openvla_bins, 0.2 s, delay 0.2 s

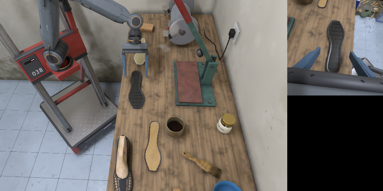R -43 -117 1150, 0 93 37, -100 -1 4, 103. Camera 931, -1 -58 -81

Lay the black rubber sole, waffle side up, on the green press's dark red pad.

128 141 135 129 128 128 157
